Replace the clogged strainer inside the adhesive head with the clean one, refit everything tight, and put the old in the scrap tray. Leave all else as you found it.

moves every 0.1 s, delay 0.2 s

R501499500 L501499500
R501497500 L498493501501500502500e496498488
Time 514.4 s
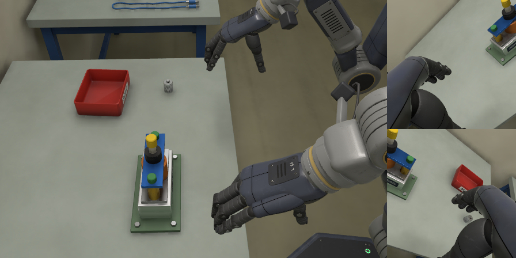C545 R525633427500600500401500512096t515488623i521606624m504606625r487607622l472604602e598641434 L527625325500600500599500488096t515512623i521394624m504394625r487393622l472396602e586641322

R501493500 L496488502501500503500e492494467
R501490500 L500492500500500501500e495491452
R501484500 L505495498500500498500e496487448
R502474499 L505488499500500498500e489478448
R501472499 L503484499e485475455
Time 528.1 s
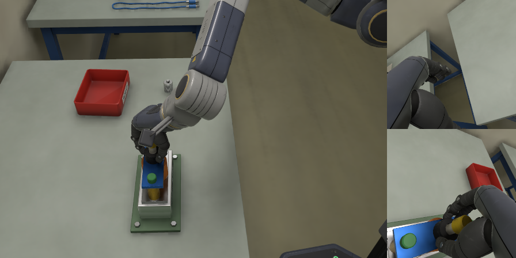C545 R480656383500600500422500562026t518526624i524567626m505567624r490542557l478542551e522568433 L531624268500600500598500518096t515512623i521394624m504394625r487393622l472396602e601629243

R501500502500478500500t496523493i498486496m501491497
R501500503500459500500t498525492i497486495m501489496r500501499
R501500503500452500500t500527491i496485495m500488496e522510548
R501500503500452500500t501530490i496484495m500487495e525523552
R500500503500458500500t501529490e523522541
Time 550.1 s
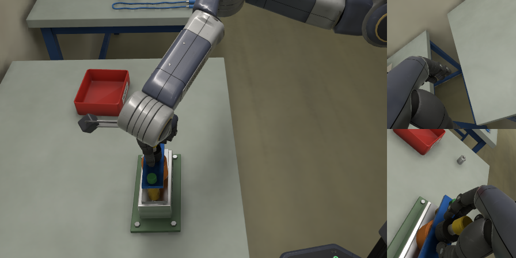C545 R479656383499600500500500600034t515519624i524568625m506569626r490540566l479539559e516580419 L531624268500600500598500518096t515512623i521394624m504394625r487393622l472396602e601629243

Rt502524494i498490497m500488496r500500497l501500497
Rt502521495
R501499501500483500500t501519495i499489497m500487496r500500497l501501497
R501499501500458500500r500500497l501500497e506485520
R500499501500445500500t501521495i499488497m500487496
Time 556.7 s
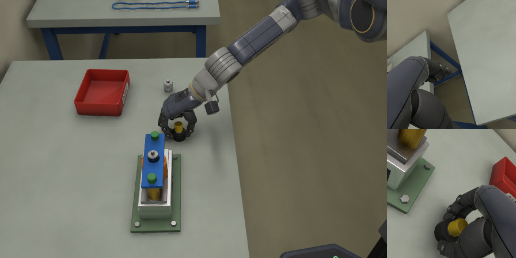C545 R490688427501600500400501501029t515522624i524566625m505566625r490543556l478541550e575616478 L531623268500600500598500518096t515512623i521394624m504394625r487393622l472396602e601629243

Rt500497500i500504500m500504500
R501500500t500492500i500511500m500511500r500499502l500500503
Rt500494500i500509500m501509500r500498506l500499503
Rr500498504l501498506
Rr500497504l500499503
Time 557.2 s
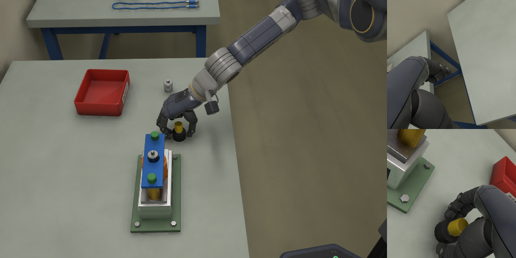C545 R491688428501600500400501501046t515515624i524577625m505577625r490542558l478541553e575616478 L531623269500600500598500518096t515512623i521394624m504394625r487393622l472396602e601629243

R501498500r500499505
R501486500t500501500l500500502
R501470500t500505500i500497500m500497500r500501504l501499504e497482506
R499459496500499501500i500495500m500495500e493474507
R496453489500498500500t500505500r500500501e487472505
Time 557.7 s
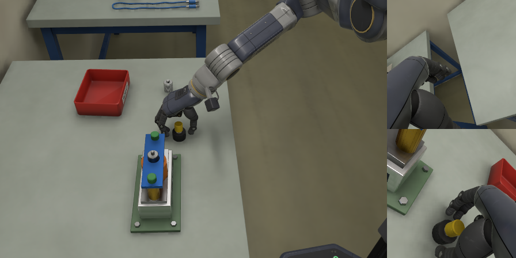C545 R491681428501600500400501501047t515516624i524578625m506578625r490540565l478539557e574613479 L531623269500600500598500518096t515512623i521394624m504394625r487393622l472396602e601629243

R492455478500495500500t500504500i500495500m500495500e477474500
R488460468500493500500t500504500i500496500e469477496
R486463464500492500500t500501500i500499500m500499500e465481491
R486464463500491500500t500510498i499495499m500495498r500500498l500500499e465481488
R487468464500493500500t500502500i500499500m500499500r499500500l500501500e466483486
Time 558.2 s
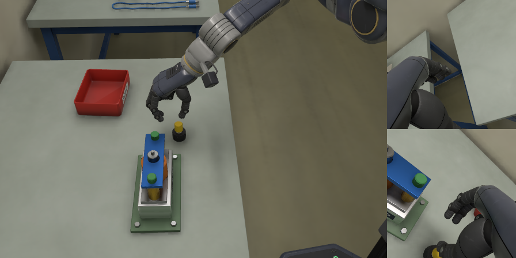C545 R485658414500600500400500491034t515522624i524571625m506571625r490540566l479539559e561599478 L531623268500600500598500518096t515512623i521394624m504394625r487393622l472396602e601629243

R488474466499495500500t501511498i500494499m500494499r500500498l500500499e469487485
R491483475499496500500t500497501i501502501m500502501r500500501l500500501
R495491485
R498496494t499494501
Ri500501500
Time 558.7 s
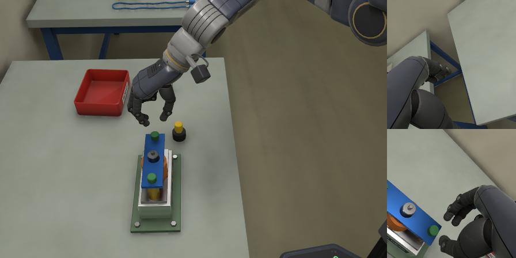C545 R480646398501600500402501481028t515526624i524569625m506569625r490540566l478539559e547593471 L531623268500600500598500518096t515512623i521394624m504394625r487393622l472396602e601629243

hold
hold
R501509499
R500518499
R500520500
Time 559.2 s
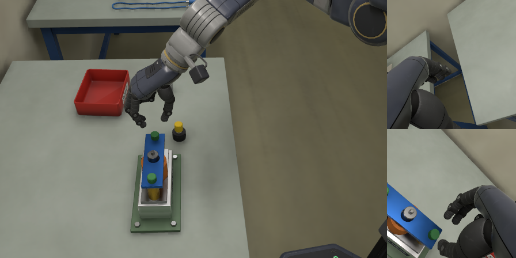C545 R479647398501600500402501482032t515524624i524570625m506570625r490540566l478539560e547594471 L531623268500600500598500518096t515512623i521394624m504394625r487393622l472396602e601629243

R501519501e500508499
R502515500
R502509500
R501504500
hold
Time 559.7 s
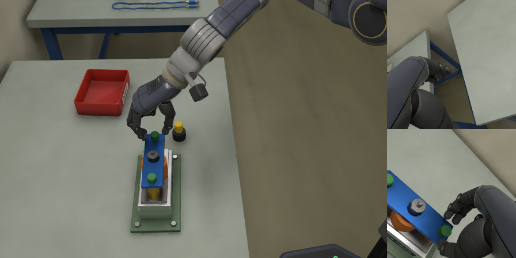C545 R479656398501600500402501482032t515524624i524570625m506570625r490540566l478539560e547598470 L531623268500600500598500518096t515512623i521394624m504394625r487393622l472396602e601629243

hold
Rt500504500i500495500m500496500
Rt500505500m500495500
Ri500495500
Rt500504500i500494500m500495500
Rt500504500i500495500m500495500
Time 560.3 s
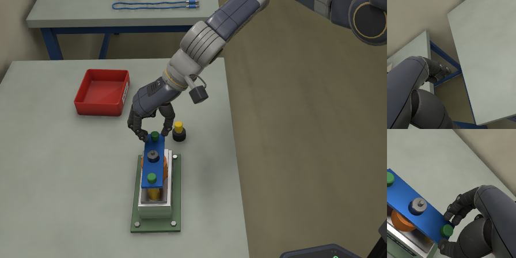C545 R479657398501600500402501482024t515527624i524566625m506567625r490540566l478539560e547599470 L531623268500600500598500518096t515512623i521394624m504394625r487393622l472396602e601629243

Ri500494500m500495500
Rt500504500i500494500m500495500
Rt500499500i500494500m500495500
Ri499499500m500495500
Rt501508498i499495498m500497498r500500499l500500499
